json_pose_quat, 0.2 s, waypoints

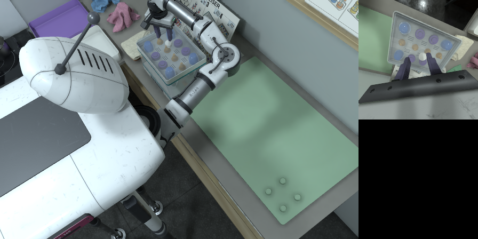R 550 397 311, 0 2 -100, -54 84 2, 42. Base. Camera 175 -487 1261, 19 47 -86, 83 -55 -12
{"arm": {"position": [0.550, 0.397, 0.311], "rotation": [0.001, -0.280, 0.960, 0.010], "gripper": 0.042}, "base": [0.000, 0.000, 0.000]}

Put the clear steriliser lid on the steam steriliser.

{"arm": {"position": [0.528, 0.370, 0.328], "rotation": [-0.001, -0.280, 0.960, 0.009]}}
